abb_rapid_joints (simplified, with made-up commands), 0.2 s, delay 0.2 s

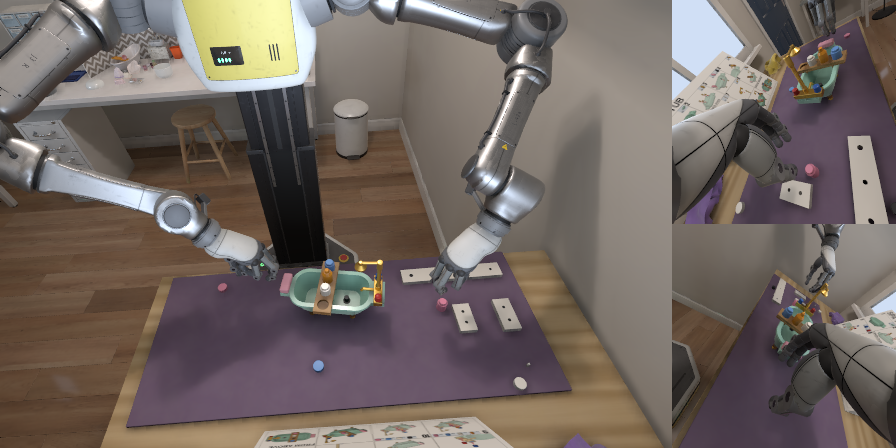R joints 64 46 -112 115 18 -23 47, 446 -35 121, -1 0 -100, 20 98 0, 57, tips 13 14 134, 26 87 136, 7 87 135, -11 44 71. L joints 25 77 -55 105 97 -31 -40, 518 407 133, 0 -2 -100, -56 83 -2, 36, tips 14 -25 134, 26 -77 135, 7 -77 136, -11 -43 71. Torso joints 895. Base. Camera 947 163 780, -69 1 -72, 6 100 -5
T_ROB_R: MoveAbsJ [64.0,45.5,-111.6,115.1,17.9,-22.9,46.9], v10, fine, tool0;
T_ROB_R: g_MoveTo 56.8;
T_ROB_R: Set_thumb [12.6,14.2,133.8];
T_ROB_R: Set_index [25.8,87.1,135.5];
T_ROB_R: Set_middle [6.5,87.3,135.3];
T_ROB_R: Set_ring [-10.7,43.9,70.8];
T_ROB_L: MoveAbsJ [24.8,76.6,-54.8,104.8,96.5,-30.5,-40.2], v10, fine, tool0;
T_ROB_L: g_MoveTo 35.7;
T_ROB_L: Set_thumb [14.3,-24.9,134.3];
T_ROB_L: Set_index [26.0,-76.6,135.2];
T_ROB_L: Set_middle [6.9,-77.1,135.7];
T_ROB_L: Set_ring [-10.6,-43.4,71.4];
Set_torso [895.4];
Set_base [0.0,0.0,0.0];

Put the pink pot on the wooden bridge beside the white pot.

T_ROB_R: Set_thumb [12.5,14.3,133.8];
T_ROB_R: Set_index [25.8,87.3,135.5];
T_ROB_R: Set_ring [-10.7,43.7,70.2];
T_ROB_L: MoveAbsJ [21.9,70.9,-57.1,98.8,89.5,-24.2,-35.3], v150, fine, tool0;
T_ROB_L: Set_thumb [14.4,-24.5,133.9];
T_ROB_L: Set_middle [6.9,-77.7,135.0];
T_ROB_L: Set_ring [-10.6,-43.7,71.4];
Set_base [0.1,0.0,0.0];
